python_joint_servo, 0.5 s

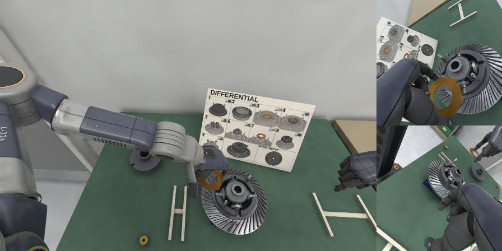R joints 87 88 -96 73 124 -99 -113, 340 -452 216, 0 0 -100, -18 98 0, 35, tips 15 12 124, 15 81 126, 7 44 74, -10 40 66, -21 40 59. L joints 23 96 -107 114 70 -39 31, 353 -53 207, 0 1 -100, -34 94 1, 49, tips 15 -3 125, 15 -89 126, 7 -45 65, -10 -42 58, -22 -41 53. Torso joints 698. Base. Camera 112 3 707, 67 4 -74, 5 -100 0
right.servo_j([1.514, 1.529, -1.675, 1.278, 2.156, -1.721, -1.970])
right.gripper.move(0.035)
right.move_thumb(0.015, 0.012, 0.124)
right.move_index(0.015, 0.081, 0.126)
right.move_middle(0.007, 0.044, 0.074)
right.move_ring(-0.010, 0.040, 0.066)
right.move_little(-0.021, 0.040, 0.059)
left.servo_j([0.403, 1.682, -1.861, 1.990, 1.220, -0.679, 0.546])
left.gripper.move(0.049)
left.move_thumb(0.015, -0.003, 0.125)
left.move_index(0.015, -0.089, 0.126)
left.move_middle(0.007, -0.045, 0.065)
left.move_ring(-0.010, -0.042, 0.058)
left.move_little(-0.022, -0.041, 0.053)
torso.move(0.698)
base.move(0.000, 0.000, 0.000)

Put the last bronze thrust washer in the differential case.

right.servo_j([1.517, 1.526, -1.677, 1.286, 2.153, -1.715, -1.967])
right.move_thumb(0.015, 0.011, 0.124)
right.move_little(-0.022, 0.040, 0.058)
left.servo_j([0.085, 1.551, -1.892, 1.732, 1.151, -0.668, 0.566])
left.gripper.move(0.033)
left.move_thumb(0.015, -0.009, 0.125)
left.move_index(0.015, -0.084, 0.126)
left.move_ring(-0.010, -0.041, 0.058)
left.move_little(-0.021, -0.041, 0.053)
torso.move(0.700)
